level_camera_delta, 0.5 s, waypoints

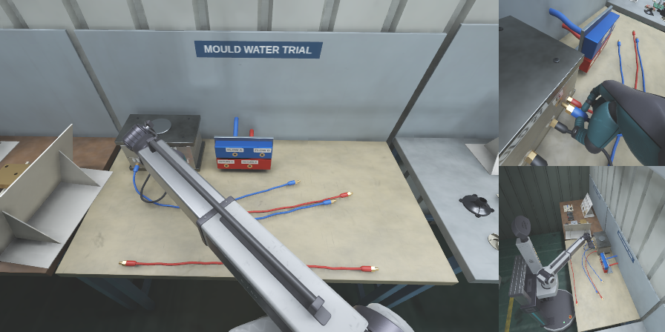R -304 714 646, -34 89 31, 94 33 8, 0, tips 18 34 106, 19 59 103, 7 33 70, -7 29 63, -17 31 56. Base. Camera 822, 0 75 66, 100 0 0

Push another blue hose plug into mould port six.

R500500507t504527478i504478482m500500499r500499499l500500501 B500500500
